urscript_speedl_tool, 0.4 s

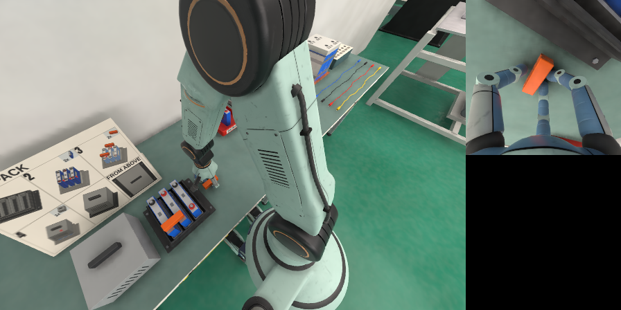R -106 633 279, 0 100 -1, -68 0 74, 28, tips 0 -37 147, 12 7 147, -12 7 147. Base. Camera 650, 0 84 54, 100 0 0

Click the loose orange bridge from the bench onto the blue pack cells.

speedl(in_tool([0.000, 0.000, 0.001, 0.00, 0.00, 0.00]), a=5)
rq_move(226)
set_thumb([0.000, 0.011, 0.000])
set_index([-0.013, -0.006, -0.001])
set_middle([0.013, -0.007, 0.000])
set_base([0.000, 0.000, 0.000])
